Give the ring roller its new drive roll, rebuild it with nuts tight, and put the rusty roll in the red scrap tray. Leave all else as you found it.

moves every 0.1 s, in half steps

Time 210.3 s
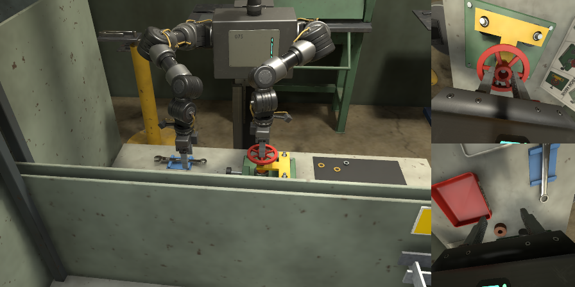C537 R464718517500600500513500599072e439627571 L533715522500600500487500401036e579627559

L501508503e501506498
L499506502e503504499
L499506502e500504500
Le500502500
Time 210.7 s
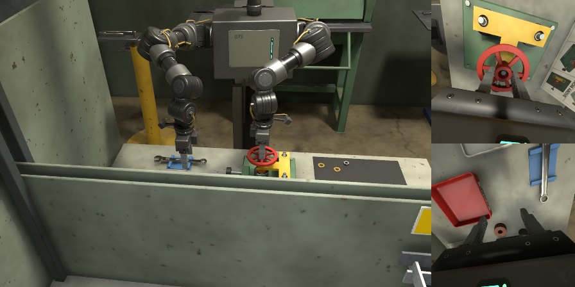C537 R464718517500600500513500599072e439627571 L533717521500600500487500401036e580628559

L501498503
hold
hold
hold
L502512505
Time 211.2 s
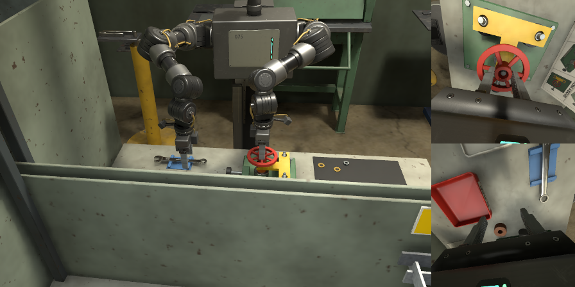C537 R464718517500600500513500599072e439627571 L533717521500600500487500401036e579629559

L502526505
L502524505
L503512503
L503504503
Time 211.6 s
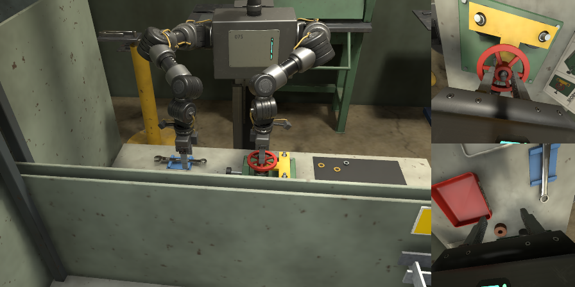C537 R464718517500600500513500599072e439627571 L533722521500600500487500401036e580632558

L503502503
hold
hold
hold
hold
